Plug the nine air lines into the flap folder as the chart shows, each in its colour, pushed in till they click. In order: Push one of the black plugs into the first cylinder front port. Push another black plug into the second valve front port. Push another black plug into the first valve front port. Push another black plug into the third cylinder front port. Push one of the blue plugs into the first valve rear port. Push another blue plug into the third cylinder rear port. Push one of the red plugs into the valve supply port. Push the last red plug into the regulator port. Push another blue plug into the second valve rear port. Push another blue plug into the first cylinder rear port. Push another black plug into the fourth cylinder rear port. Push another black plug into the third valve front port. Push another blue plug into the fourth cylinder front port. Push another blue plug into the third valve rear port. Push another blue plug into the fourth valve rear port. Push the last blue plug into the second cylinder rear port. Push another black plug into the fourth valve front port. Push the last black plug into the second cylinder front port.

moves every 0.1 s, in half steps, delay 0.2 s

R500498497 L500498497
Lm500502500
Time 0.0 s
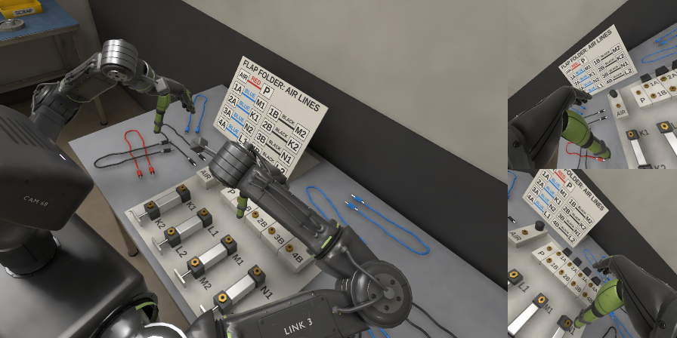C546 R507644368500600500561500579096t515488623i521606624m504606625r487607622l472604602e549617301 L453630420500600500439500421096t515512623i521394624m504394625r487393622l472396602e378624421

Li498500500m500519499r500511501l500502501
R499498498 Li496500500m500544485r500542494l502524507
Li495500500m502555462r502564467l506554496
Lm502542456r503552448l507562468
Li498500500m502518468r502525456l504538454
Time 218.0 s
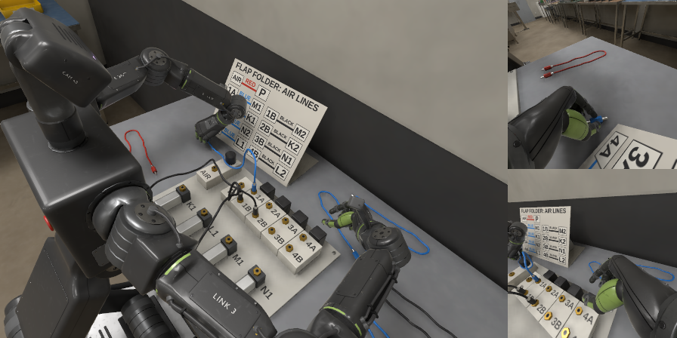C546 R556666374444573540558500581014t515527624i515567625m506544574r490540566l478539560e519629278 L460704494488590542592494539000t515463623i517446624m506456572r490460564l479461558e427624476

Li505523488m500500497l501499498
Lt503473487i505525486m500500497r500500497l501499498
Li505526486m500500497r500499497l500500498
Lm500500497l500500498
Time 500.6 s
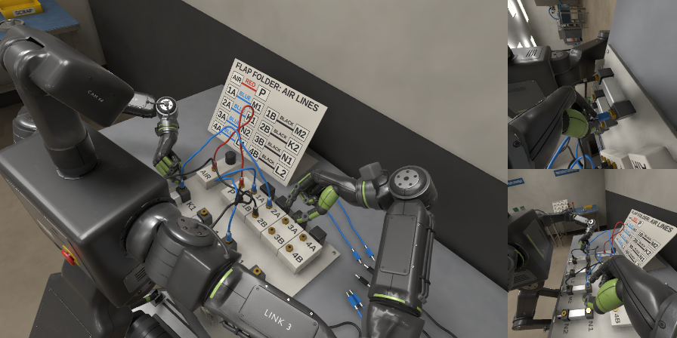C546 R526631350434571475465500594013t515527624i515567626m507543574r490540566l478539559e541620274 L451683417564559452560500580000t515463625i516443625m507456573r490459565l479461559e365638458

L497512500500500500500t502483494i502517494m500500497r500500497l501499498
L497518503t502481493i501520492m500500497l501499498
L498522504t502478491i500522490m500500497r500500497l501499498
L500520503t504475489i504524488m500500497l500500498
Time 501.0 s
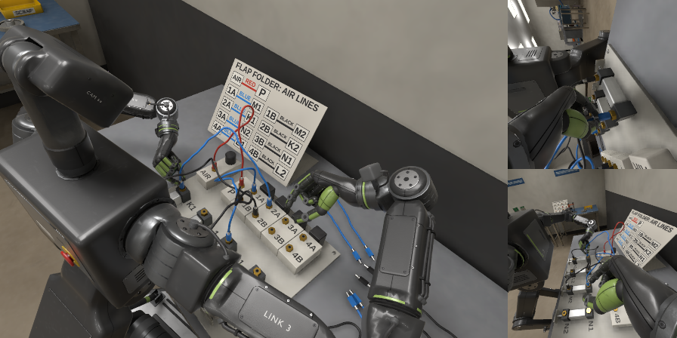C546 R526630350434571476465500594013t515527624i515567626m507543574r490540566l478539559e541620274 L451684416564559451561500579000t514462624i517444625m507456569r490459561l479460555e365638458

L498518501t505474489i505525488m500500497r500499497l500500498
Lm500500497l500500498
Lm500500497r500499498
hold
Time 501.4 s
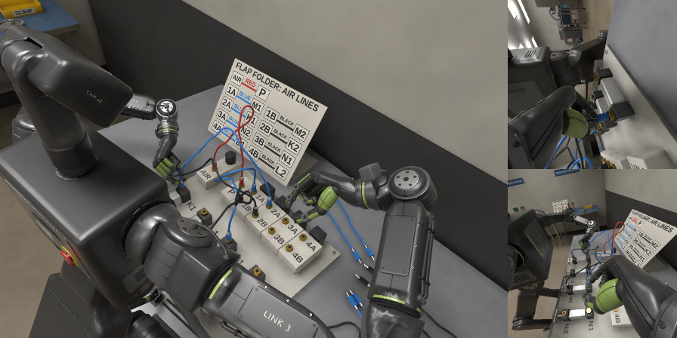C546 R526630350434571475465500594013t515527624i515567626m507543574r490540566l478539559e541620274 L451685416564558451561500579000t513461624i516444625m507456566r490459558l479460553e365639458

L500516503m500499498r499499499l500499499
L500510503
L498502501
L498496501
L498492501
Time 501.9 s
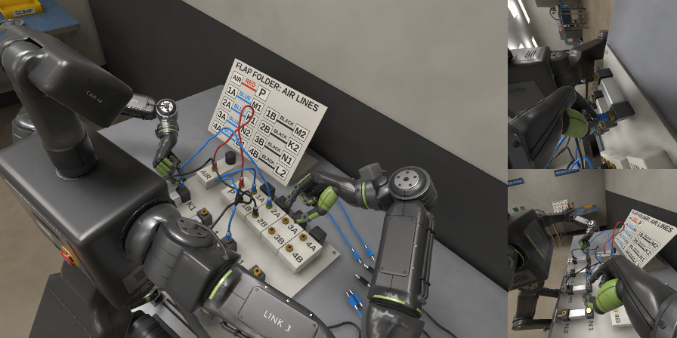C546 R526631350434571475465500594013t515527624i515567626m507543574r490540566l478539559e541620274 L451685417564559451561500579000t513461624i516444625m507455563r490458557l479459551e365638458

L498492501
Lt504477490i504522490r500499499l500500499
Lt502485494i502515494
Lt502488496i502511496
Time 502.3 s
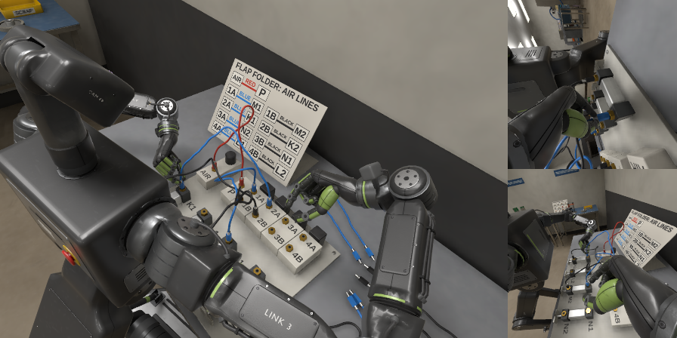C546 R526631350434571475465500594013t515527624i515567626m507543574r490540566l478539559e541620274 L451684417564560451561500580000t514461624i516444625m507455563r490458557l478459551e365638458

hold
hold
hold
hold
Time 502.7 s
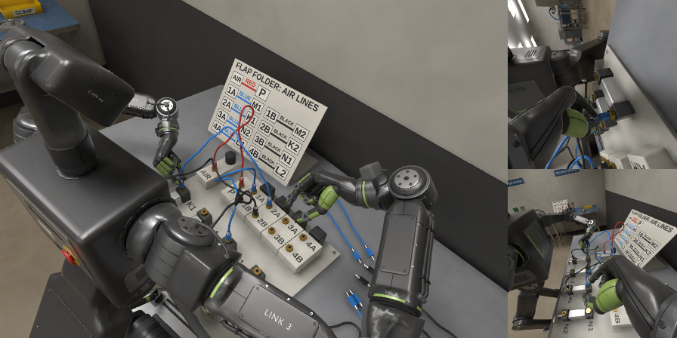C546 R526630350434571475465500594013t515527624i515567626m507543574r490540566l478539559e541620274 L451684417564559451561500580000t515462624i517444625m507455563r490457556l478459550e365638458

L497494500
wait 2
L496490498
L496488498
Lt500486495i501513495
L497492500t500483494i502516494
